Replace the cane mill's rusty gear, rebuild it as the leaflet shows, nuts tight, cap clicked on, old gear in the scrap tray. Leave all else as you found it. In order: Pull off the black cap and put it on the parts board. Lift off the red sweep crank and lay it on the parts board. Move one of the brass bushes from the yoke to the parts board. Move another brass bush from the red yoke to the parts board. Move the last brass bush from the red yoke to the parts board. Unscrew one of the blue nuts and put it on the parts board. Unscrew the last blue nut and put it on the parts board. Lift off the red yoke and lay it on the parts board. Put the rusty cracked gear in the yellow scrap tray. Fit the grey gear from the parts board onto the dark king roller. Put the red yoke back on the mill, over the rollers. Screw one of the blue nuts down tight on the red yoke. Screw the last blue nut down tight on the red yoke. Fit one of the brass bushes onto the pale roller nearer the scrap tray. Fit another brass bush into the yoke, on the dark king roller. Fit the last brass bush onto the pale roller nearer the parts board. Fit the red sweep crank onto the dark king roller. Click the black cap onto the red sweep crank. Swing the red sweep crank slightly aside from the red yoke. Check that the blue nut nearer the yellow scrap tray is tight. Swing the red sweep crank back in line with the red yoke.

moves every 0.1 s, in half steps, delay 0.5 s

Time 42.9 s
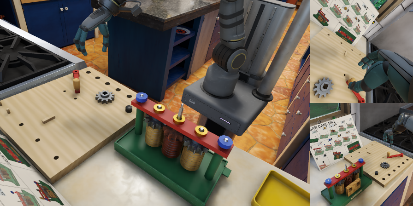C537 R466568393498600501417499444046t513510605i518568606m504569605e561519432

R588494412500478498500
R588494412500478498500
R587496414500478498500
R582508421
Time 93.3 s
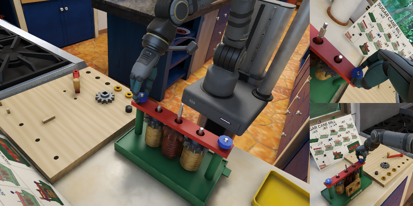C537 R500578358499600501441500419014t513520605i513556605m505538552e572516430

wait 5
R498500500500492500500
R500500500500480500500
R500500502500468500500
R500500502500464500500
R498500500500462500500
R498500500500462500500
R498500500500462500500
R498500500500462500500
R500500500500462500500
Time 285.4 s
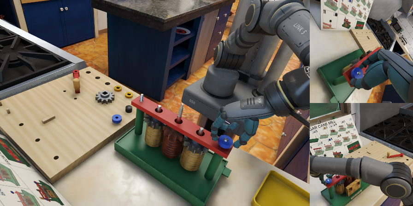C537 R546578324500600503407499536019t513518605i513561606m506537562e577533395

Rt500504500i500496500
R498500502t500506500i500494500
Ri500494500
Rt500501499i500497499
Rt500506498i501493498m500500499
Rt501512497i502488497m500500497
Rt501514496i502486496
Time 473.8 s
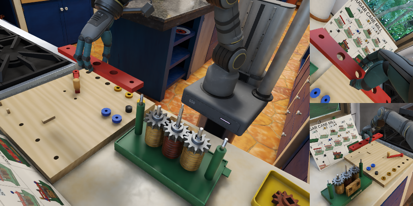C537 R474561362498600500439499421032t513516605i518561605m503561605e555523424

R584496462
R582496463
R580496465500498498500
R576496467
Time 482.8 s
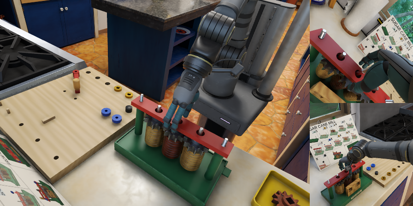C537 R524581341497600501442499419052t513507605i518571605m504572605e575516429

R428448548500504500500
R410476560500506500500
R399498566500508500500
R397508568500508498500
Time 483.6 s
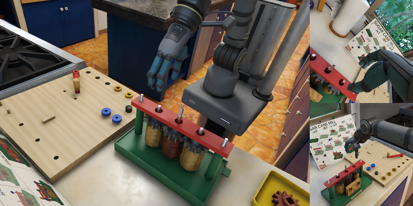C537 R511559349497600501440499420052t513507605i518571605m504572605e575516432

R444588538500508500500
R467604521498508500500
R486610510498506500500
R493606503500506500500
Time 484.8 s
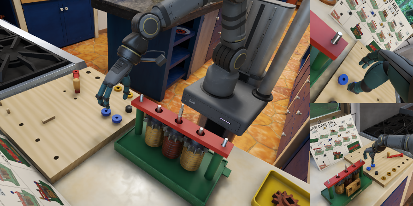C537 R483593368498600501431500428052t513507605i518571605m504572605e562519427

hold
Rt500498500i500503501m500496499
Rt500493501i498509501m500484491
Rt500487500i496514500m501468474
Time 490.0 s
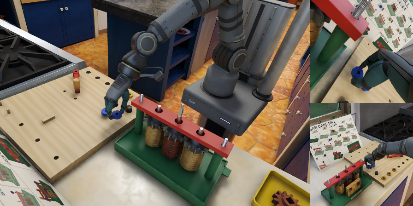C537 R484604368498600500432499426015t513520604i512559605m505537556e558521426

R500442500500458500500t499505499i501495499
R500442500500458500500t499506499i501493499
R500442500500456498500t500508499m500501499
R498442500500456498500t500506499m500501498
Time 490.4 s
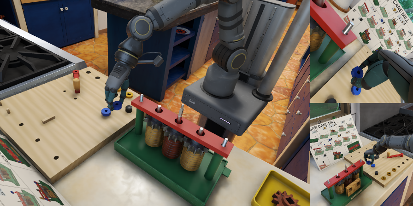C537 R484594368498600500449499414015t513520604i512559605m505537556e558520429

R500444500500456498500t501505499i501495499m500501499
R502444498500458500500t501506499i501494499
R511448494500458500500t501507498i501493498
R522452489500458500500t501506499i501494499
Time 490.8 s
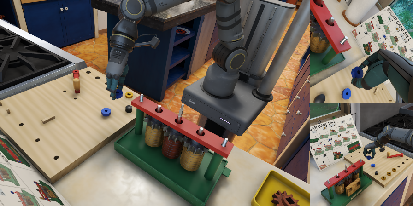C537 R484583368498600500473499404014t512520604i513558605m505537556e556521430

R533464481500458500500t501507498i501493498m500500499
R540474475500458500500t501508498i501492498
R544486472500458498500t500505499i500495499
R547494470500456498500t500504500i500497500m500500501
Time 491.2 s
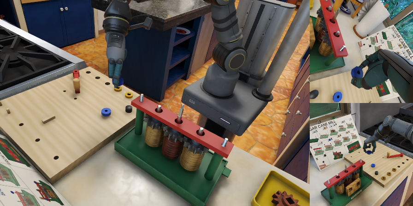C537 R484573368498600499500499400015t512520604i513558605m505538554e551523430

R546500472500458500500
R542506472500462500500m500499502
R533514479500472500500t501505499i501494499
R524520485500480498500
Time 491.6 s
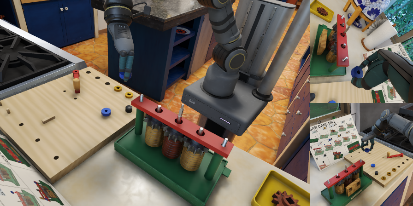C537 R490567365498600499525500403015t512521604i513558605m505538554e548526428

R513524492
R507522495
R500518498
R500512500
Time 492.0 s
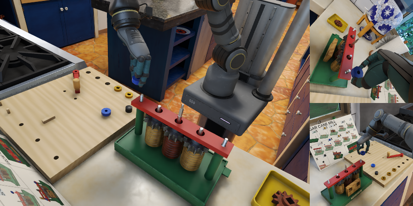C537 R498567360498600499548500413015t512521605i513559606m505537555e546527425

hold
hold
hold
hold
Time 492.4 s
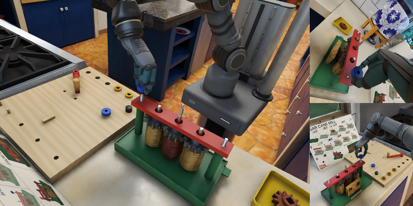C537 R500571358499600499554499416014t513521604i513558606m505537555e546528424

R498502498
R498504498
R498506498
R498508500
R500508500
R500508500
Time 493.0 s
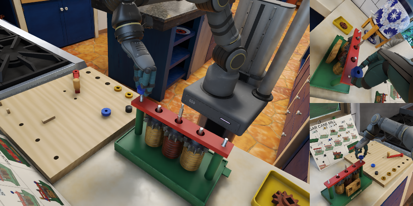C537 R500572358499600499554499416014t513521604i513558606m505537555e546528424

R500506500
R500506502
R500508502
R500508502
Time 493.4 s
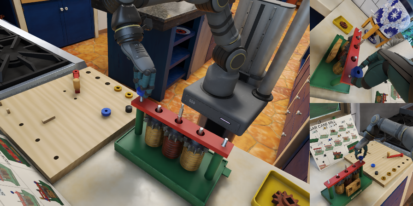C537 R500574358499600499554499416014t513521604i513558606m505537555e546528424

R498508500
R498508500
R498508500
R500506500
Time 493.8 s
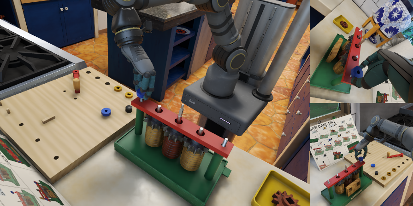C537 R500575358499600499554499416014t513521604i513558606m505537555e546528424

hold
R500502502
hold
R500500500t500506499i500494499m500500501
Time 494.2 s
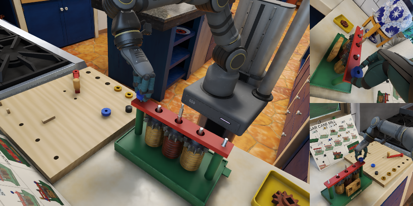C537 R500577358499600499554499416014t513521604i513558606m505537555e546528424

Rt500507499i500493498
Rm500501500
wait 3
Rt501512497i502488497
Rt500503499i500497499m500500501
Rt500495500i500505500m500500502
Rt497495500i502505500m500500503
Rt492498500i509502500
Rt486503500i513497500m500500502
Rt485507500i514493500m500500502
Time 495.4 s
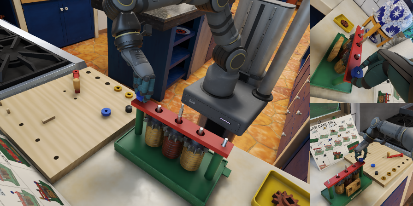C537 R500577358499600499554499416014t512521604i512558605m505538556e546528424

Rt491508500i509492500
Rt500510500i501491499
Rt508513500i495488498m500500501
Rt510513500i492488497
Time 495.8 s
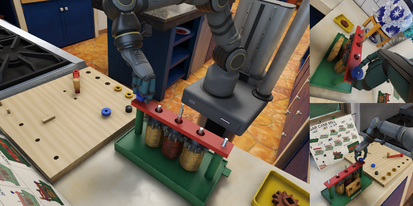C537 R500577358499600499554499416020t507517604i518562605m505537558e546528424

R498498502t510507500i494491497
Ri494491497
Rt511506499i494491497m500500501
Rt511506498i493491496
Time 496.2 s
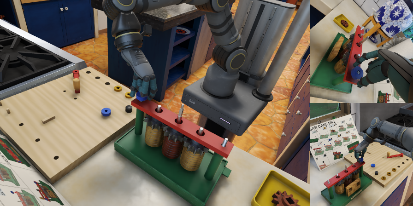C537 R500577358499600499554499416006t497526605i528553605m505537560e546528424

Rt511507497i492491496
Rt511508497i492491496
Rt510509497i493490496
Rt509511497i495489497
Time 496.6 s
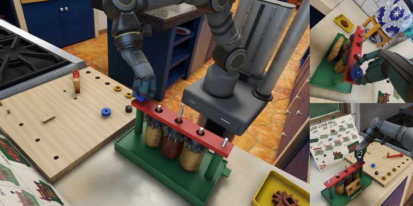C537 R500577358499600499554499416006t501527605i526553605m505537561e546528424

Rt508512497
Rt502497500i498502500
Rt500494500i499505500
Ri501504500
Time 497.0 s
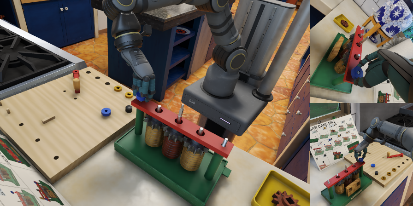C537 R500577358499600499554499416012t507523605i518557605m505537562e546528424

Rt494497500i506502500
Rt488502500i512498500
Rt484506500i514494500
R500500500t488509499i511492500
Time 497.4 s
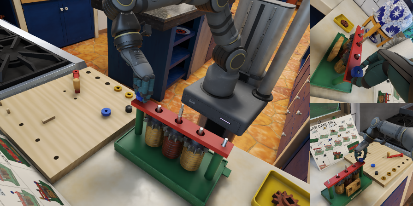C537 R500577358499600499554499416015t512520605i513559605m505537562e546528424

Rt496510499i504491499
Rt505512500i496489498
Rt510513500i493488497
Rt511507500i493490497
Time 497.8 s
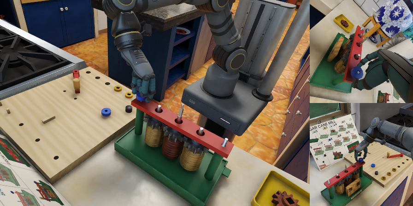C537 R500577358499600499554499416019t504517605i521561605m505537562e546528424

Ri494491497
Rt510506499i494491496
Rt510506498i493491496
Rt511507498i493491496
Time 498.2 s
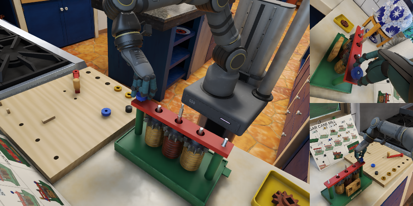C537 R500577358499600499554499416005t498528605i527552605m505537562e546528424

Rt512507498i493491497
Ri493490497
Rt510510497i494489497
Rt509511497
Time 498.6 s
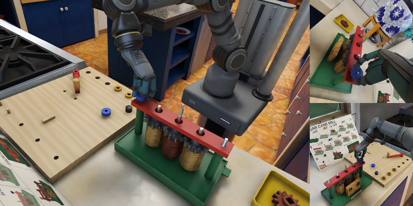C537 R500577358499600499554499416006t501527605i525554605m505537562e546528424

Rt504498500i497501500
Rt502495500i499504500
Rt501494500i500505500
Rt497496500i503503500
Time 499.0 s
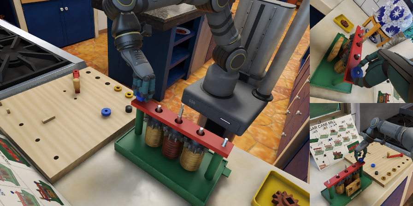C537 R500577358499600499554499416012t507523605i517557605m505537562e546528424

Rt490500500i509500500
Rt486505500i514495500
Rt486508499i514493499
Rt493509499i507492499
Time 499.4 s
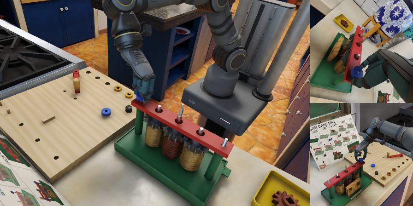C537 R500577358499600499554499416015t511520605i512559605m505537562e546528424

Rt501510500i499490499
Rt508512500i493488498
Rt510512500i493488497
Rt510506500i494491497
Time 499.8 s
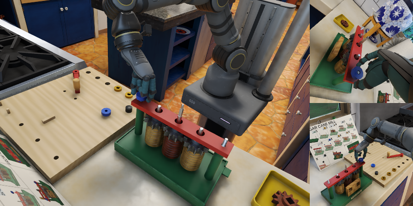C537 R500577358499600499554499416017t500519605i524559606m505537562e546528424

Rt510505500i494491497
Rt511505499i493491496
Rt511506498i493491496
Rt511507497i493491496
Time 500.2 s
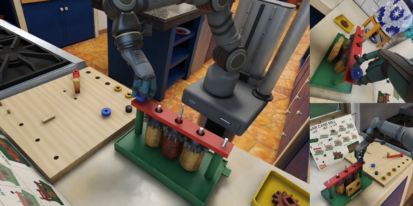C537 R500577358499600499554499416004t498528605i527552605m505537562e546528424

Rt511509497i493490496
Rt511510497i494490496
Ri495489497
hold
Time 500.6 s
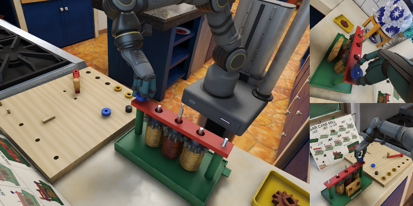C537 R500577358499600499554499416008t502526605i524554605m505537562e546528424

Rt502497500i498502500
Rt500494500i499505500
Rt498495500i501504500
Rt493498500i507502500
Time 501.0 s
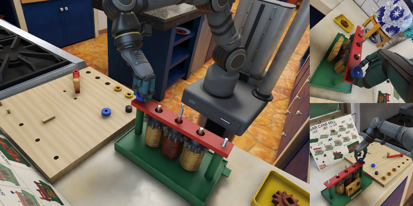C537 R500577358499600499554499416013t509522605i516557605m505537562e546528424

Rt487502500i512497500
Rt485507500i515493500
Rt490508499i510492499
Rt498510499i502491499
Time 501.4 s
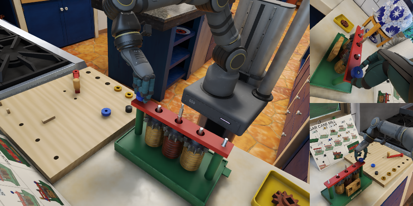C537 R500577358499600499554499416018t512518605i512561605m505537562e546528424

Rt506512500i495489498
Rt510513500i493488497
Rt510507500i494490497
Rt510506500i494491497
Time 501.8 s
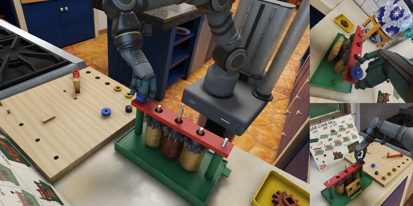C537 R500577358499600499554499416015t498520605i527558605m505537562e546528424

Rt510506499i493491497
Rt511506498i493492496
Rt511507498i493491496
Rt511508497i493491496
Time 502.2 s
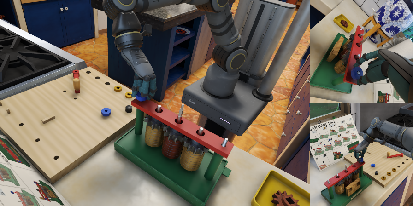C537 R500577358499600499554499416004t499528605i527552605m505537562e546528424

Rt511509497i493490497
Rt511510497
Ri497489497
Rt503498500i497501500
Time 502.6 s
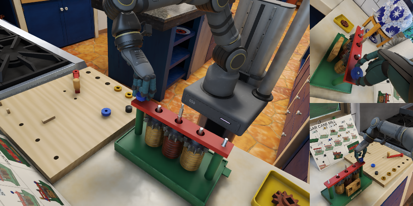C537 R500577358499600499554499416009t502525605i523555605m505537562e546528424

Rt501495500i498504500
Rt500495500i500505500
Rt496497500i505503500
R500500500t489500500i510499500
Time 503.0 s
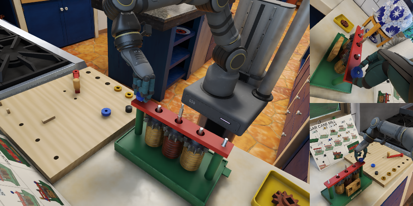C537 R500577358499600499554499416013t509522605i515557605m505537562e546528424

Rt485505500i514495500
Rt486508499i512493499
Rt494509499i506492499
Rt503511500i498490499
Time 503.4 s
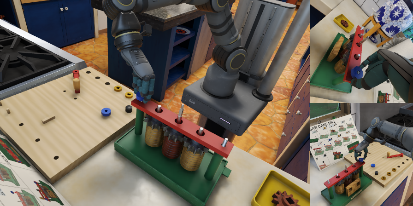C537 R500577358499600499554499416019t512518605i513561605m505537562e546528424

Rt510513500i494487498
Rt511508501i493490498
Rt510506500i494491497
Rt510506499i493491496
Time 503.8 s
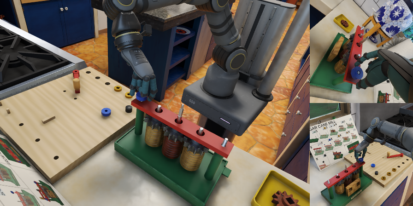C537 R500577358499600499554499416013t496522604i528557605m505537562e546528424

Rt510506498i493491496
Rt511507498i493491496
Rt511508497i493491496
Rt511509497i494490496
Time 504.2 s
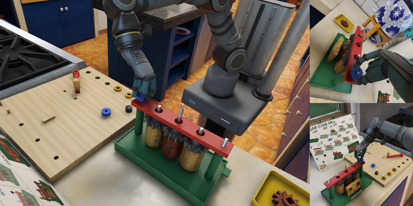C537 R500577358499600499554499416004t499528605i527552605m505537562e546528424

Rt510510497i494489497
Rt509511497i496489497
Rt504499500i497501500
Rt501496500i499503500
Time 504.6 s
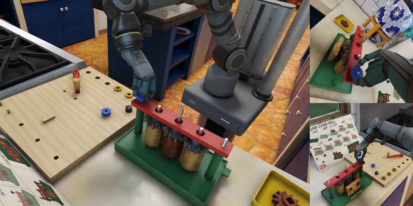C537 R500577358499600499554499416010t504524605i521555605m505537562e546528424

Rt500495500i500505500
Rt497496500i502503500
Rt492499500i508501500
Rt486504500i513496500
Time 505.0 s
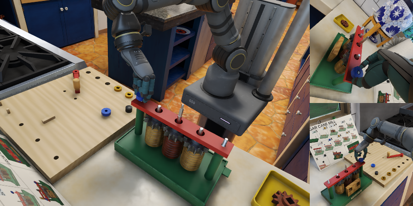C537 R500577358499600499554499416013t511521605i513558605m505537562e546528424

Rt485507500i514493500
Rt491509499i509492499
Rt500510500i501491499
Rt508513500i495488498
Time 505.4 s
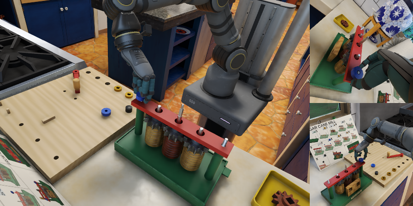C537 R500577358499600499554499416020t510517605i514562605m505537562e546528424

Rt510512499i492488497
Rt510507500i494491497
Rt510506500i494491497
Rt511506499i494491496
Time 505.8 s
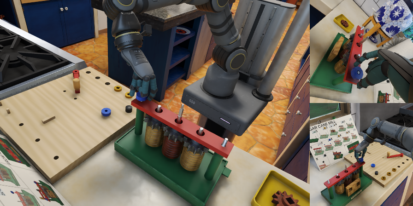C537 R500577358499600499554499416010t495523604i529555605m505537562e546528424

Rt511506498i493492496
Rt511507497i492492496
Rt512508497i493491496
Rt511510497i494490497
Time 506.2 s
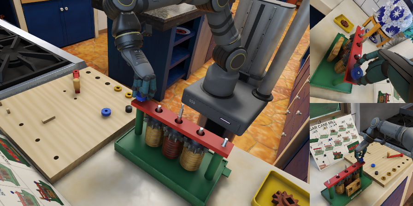C537 R500577358499600499554499416005t499528605i526552605m505537562e546528424

Rt510511497i495489497
hold
Rt503497500i498502500
Rt501494500i500505500
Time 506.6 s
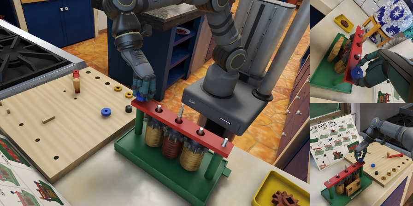C537 R500577358499600499554499416010t504524604i520556605m505537562e546528424

Rt499495500i501505500
Rt494497500i505502500
Rt488502500i511498500
Rt485506500i515494500
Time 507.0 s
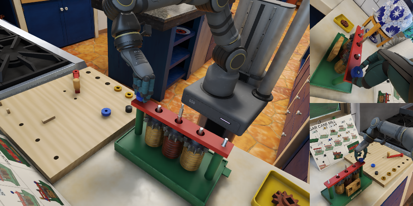C537 R500577358499600499554499416013t511522605i512558605m505537562e546528424

Rt488508500i511492500
Rt496509499i504491499
Rt505512500i496489498
Rt510513500i493488497
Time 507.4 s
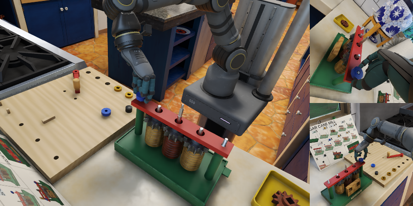C537 R500577358499600499554499416020t508517605i516562605m505537562e546528424

Rt511507500
Ri494491497
Rt510505499i494491497
Rt510506499i493491497
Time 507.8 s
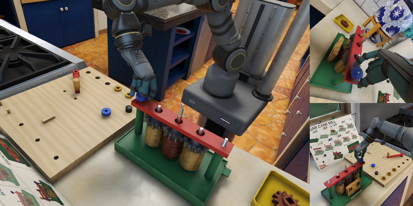C537 R500577358499600499554499416008t496525604i528553605m505537562e546528424

R498500502t511507498i493491496
Rt511508497i493491496
Rt511509497i493490496
Rt510510497i494489497
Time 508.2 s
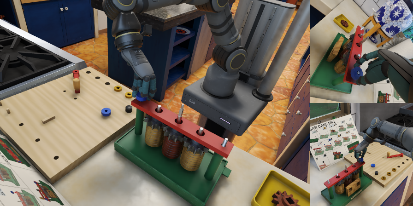C537 R500577358499600499554499416006t500527605i526553605m505537562e546528424

Rt509511497i496489497
Rt503498500i497501500
Rt501496500i499504500
Rt500495500i500505500
